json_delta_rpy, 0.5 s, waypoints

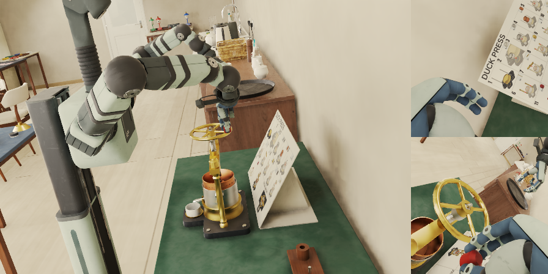R 447 -99 361, 1 6 -100, -12 99 6, 11, tips 12 26 104, 21 48 105, 3 51 105, -9 37 46. L 454 371 382, 0 0 -100, -91 42 0, 42, tips 13 -12 105, 20 -67 105, 5 -67 105, -8 -34 55. Base. Camera 463 -1234 759, -7 94 -34, 99 2 -15

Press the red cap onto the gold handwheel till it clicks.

{"right": {"position": {"x": -56.4, "y": 90.6, "z": 12.3}, "rotation": {"roll": 0.4, "pitch": 0.0, "yaw": 7.9}, "grip": 0.00, "thumb": {"thumb_x": 1.9, "thumb_y": 24.6, "thumb_z": -10.7}, "index": {"index_x": -3.8, "index_y": -13.1, "index_z": -5.8}, "middle": {"middle_x": 1.1, "middle_y": -13.4, "middle_z": -7.1}, "ring": {"ring_x": 0.0, "ring_y": -0.4, "ring_z": 0.4}}, "left": {"position": {"x": -0.1, "y": 0.4, "z": -0.1}, "thumb": {"thumb_x": 0.1, "thumb_y": -0.1, "thumb_z": 0.0}, "index": {"index_x": 0.0, "index_y": -0.1, "index_z": 0.0}, "middle": {"middle_x": 0.0, "middle_y": -0.5, "middle_z": 0.0}, "ring": {"ring_x": 0.0, "ring_y": 0.0, "ring_z": 0.1}}, "base": {"forward": 0.1, "left": 0.0, "turn_left": 0.0}}
